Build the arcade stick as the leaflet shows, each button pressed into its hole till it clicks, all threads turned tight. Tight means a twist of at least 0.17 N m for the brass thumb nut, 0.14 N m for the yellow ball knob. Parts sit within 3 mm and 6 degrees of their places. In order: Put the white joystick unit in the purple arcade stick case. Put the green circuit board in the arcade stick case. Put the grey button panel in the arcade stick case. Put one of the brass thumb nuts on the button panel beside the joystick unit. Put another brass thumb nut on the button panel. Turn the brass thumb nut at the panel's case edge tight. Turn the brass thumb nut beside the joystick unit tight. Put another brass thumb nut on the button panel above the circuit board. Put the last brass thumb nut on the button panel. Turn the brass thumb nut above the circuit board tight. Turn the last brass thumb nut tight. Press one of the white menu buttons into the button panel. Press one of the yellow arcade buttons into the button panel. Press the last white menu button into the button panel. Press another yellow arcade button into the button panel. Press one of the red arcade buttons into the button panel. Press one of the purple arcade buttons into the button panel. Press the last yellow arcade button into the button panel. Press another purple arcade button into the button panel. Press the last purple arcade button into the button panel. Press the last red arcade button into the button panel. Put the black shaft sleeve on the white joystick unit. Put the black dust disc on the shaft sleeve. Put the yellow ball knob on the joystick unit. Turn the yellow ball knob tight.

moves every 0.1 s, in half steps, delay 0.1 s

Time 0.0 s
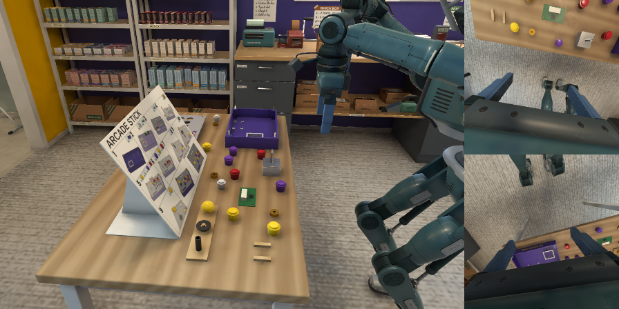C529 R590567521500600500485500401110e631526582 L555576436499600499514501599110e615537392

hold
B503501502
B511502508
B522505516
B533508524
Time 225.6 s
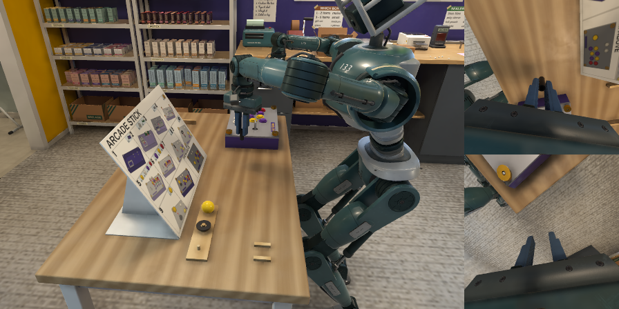C529 R550613621500600500412500547029e619570648 L508608492499600499414500551013e534544425

L528500603e472490587
L531500603e476492588
L529500602e481494592
L528500601e488494593
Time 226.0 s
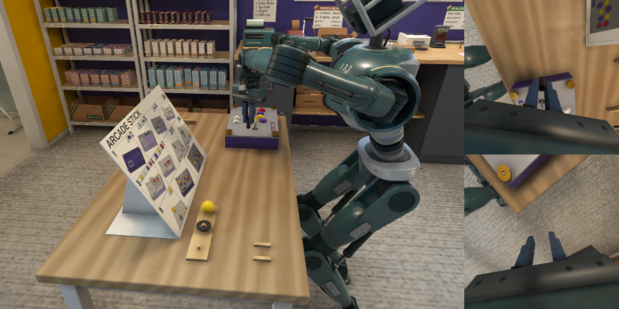C529 R550613621500600500412500547029e619570648 L515608515499600499414500551013e529542444

L527500595
L521498573
L514498547
L506500525
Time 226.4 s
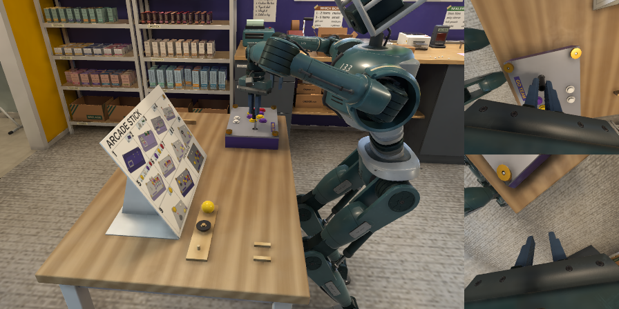C529 R550613621500600500412500547029e619570648 L520608533499600499414500551013e528541460

L501500511
L502500504
hold
hold
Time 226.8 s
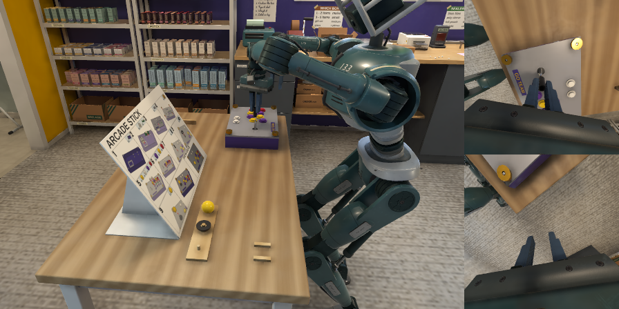C529 R550613621500600500412500547029e619570648 L520608535499600500414499551013e528542461

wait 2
L498504499
L501508498
L501510498498500499500
L501510498
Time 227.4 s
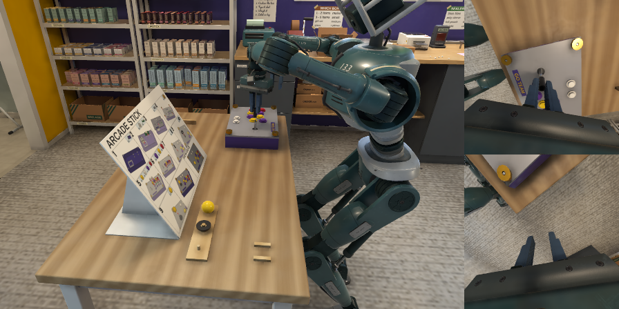C529 R550613621500600500412500547029e619570648 L521609535499600500414499551013e528542461

L500512500
L500512500
L500510500
L500510500
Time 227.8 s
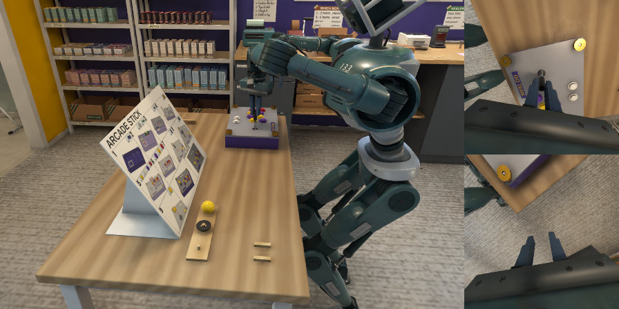C529 R550613621500600500412500547029e619570648 L520612535500600499414500551013e528543461

L500512500
L500512500
L500512500
L500510500
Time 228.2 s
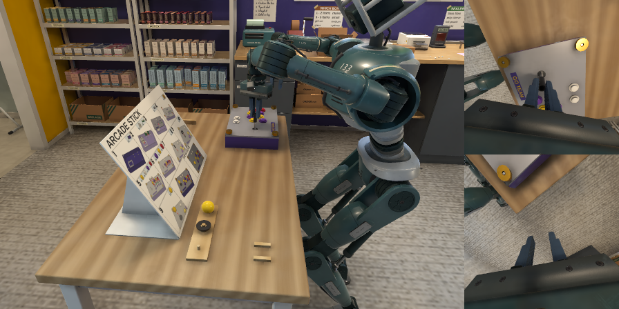C529 R550613621500600500412500547029e619570648 L520614535500600499414500551013e527545462

L500512500
L500512500
L500512500
L500510500
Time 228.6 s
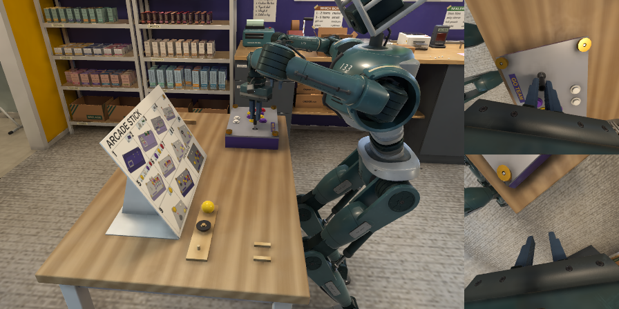C529 R550613621500600500412500547029e619570648 L521616535500600499414500551013e527546462

L500510500
L500510500
L500512500
L500512500
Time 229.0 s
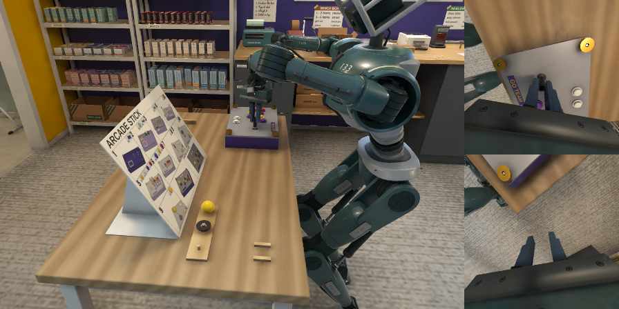C529 R550613621500600500412500547029e619570648 L520619535500600499414500551013e526547462

L500512500
L500510500
L500510500
L500512500
